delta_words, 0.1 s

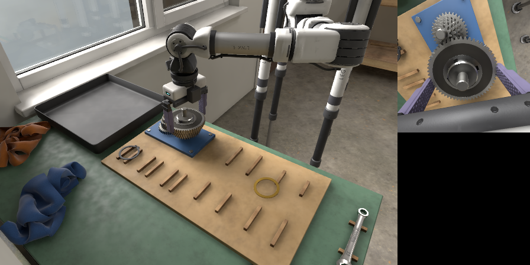R -46 452 632, -1 100 1, 73 0 68, 110. Camera 545, -2 62 78, 100 3 0

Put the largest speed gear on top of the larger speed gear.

R up 6 ccw 1
